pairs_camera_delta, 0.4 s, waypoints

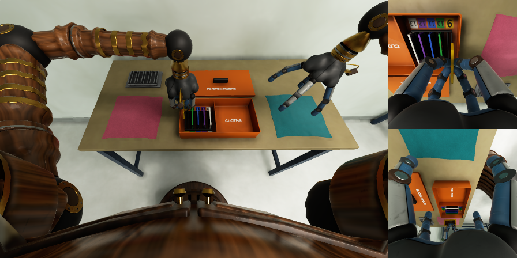R 416 -143 610, -22 47 85, -68 55 -48, 195, tips 0 -110 179, 109 0 179, 0 109 179, -109 0 179. L -48 -114 676, -1 45 89, -70 63 -33, 11, tips 0 15 178, 15 -1 178, 1 -15 178, -15 1 178. Base. Head 0 61. Camera 1528, 0 -48 -88

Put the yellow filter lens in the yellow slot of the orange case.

R: position x=+0 y=+0 z=+1 rotation rx=+0.1 ry=+0.4 rz=+0.6 thumb thumb_x=+0 thumb_y=+0 thumb_z=+0 index index_x=+0 index_y=+0 index_z=+0 middle middle_x=+0 middle_y=+0 middle_z=+0 ring ring_x=+0 ring_y=+0 ring_z=+0 | L: position x=+7 y=+19 z=+14 rotation rx=-0.5 ry=+0.3 rz=+0.0 grip=-11 thumb thumb_x=+0 thumb_y=-2 thumb_z=-1 index index_x=-3 index_y=+3 index_z=-2 middle middle_x=-3 middle_y=+2 middle_z=-1 ring ring_x=+2 ring_y=-4 ring_z=-1 | base forward=+0 left=+0 turn_left=+0.0
